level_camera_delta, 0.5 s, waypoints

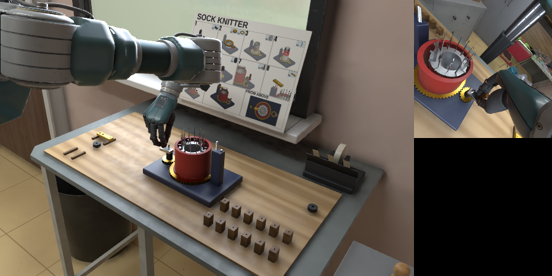R -111 545 967, -1 100 2, -47 1 -88, 3, tips 15 37 124, 24 53 125, 7 57 125, -10 43 56, -22 42 51. Base. Camera 636, 2 48 88, 100 -4 0

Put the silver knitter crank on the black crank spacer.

R500500500500500500506t500496500i500503500m500503500r499500500l500500500 B500500500
